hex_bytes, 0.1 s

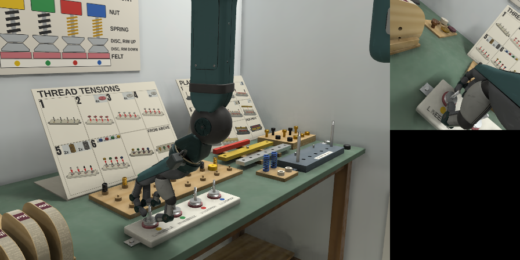R -89 316 646, -9 99 -12, -80 0 61, 15, tips 18 25 107, 18 66 108, 7 44 67. Camera 341, 0 20 98, 100 0 0

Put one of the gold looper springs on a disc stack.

819800773800800800C808008008008008008008007F981A
